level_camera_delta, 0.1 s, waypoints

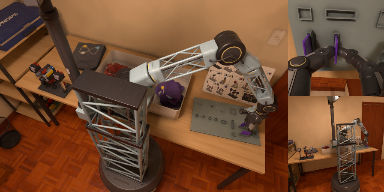R 692 1111 618, 2 100 8, 24 -8 97, 0, tips 0 -12 175, 30 105 171, 0 10 178, -30 105 172. Base. Camera 1181, 0 79 61, 100 0 0

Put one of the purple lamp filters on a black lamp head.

R500477500501500499500t500509496i500494504m500484493r500494504 B500500501
